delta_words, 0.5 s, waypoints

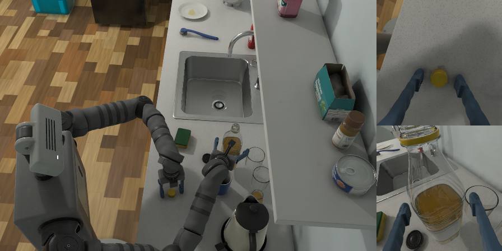R 223 1207 864, 36 48 80, 91 0 -41, 124. L -31 1315 703, 0 100 0, 97 0 26, 66. Camera 1338, 2 78 63, 100 -3 0

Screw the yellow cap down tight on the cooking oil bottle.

R right 2 down 3 away 6 tipaway 0 close 72 L down 4 tipaway 0 close 41
